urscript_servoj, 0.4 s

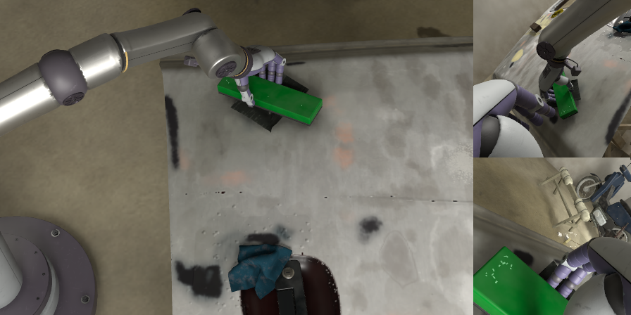R joints -18 77 37 -7 36 -38, 751 8 794, 17 -11 -98, 62 78 2, 56, tips 17 15 137, 26 87 138, 5 87 138, -15 87 134. L joints -20 9 117 -25 26 5, 472 165 1019, 0 0 -100, -88 47 0, 106, tips 17 12 136, 28 -115 137, 5 -116 138, -18 -116 134. Camera 526 -1063 2122, 9 56 -82, 98 -18 -2
servoj([-0.3184, 1.3401, 0.6401, -0.1185, 0.6233, -0.6679]) # right
rq_move(121) # right
set_thumb([0.017, 0.015, 0.137]) # right
set_index([0.026, 0.087, 0.138]) # right
set_middle([0.005, 0.087, 0.138]) # right
set_ring([-0.015, 0.087, 0.134]) # right
servoj([-0.3421, 0.1531, 2.0398, -0.4308, 0.4551, 0.0887]) # left
rq_move(0) # left
set_thumb([0.017, 0.012, 0.136]) # left
set_index([0.028, -0.115, 0.137]) # left
set_middle([0.005, -0.116, 0.138]) # left
set_ring([-0.018, -0.116, 0.134]) # left

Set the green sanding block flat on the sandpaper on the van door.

servoj([-0.3140, 1.3467, 0.6597, -0.1209, 0.5967, -0.6689]) # right
rq_move(156) # right
set_thumb([0.018, 0.053, 0.127]) # right
set_index([0.024, 0.065, 0.134]) # right
set_middle([0.005, 0.073, 0.135]) # right
set_ring([-0.014, 0.081, 0.133]) # right
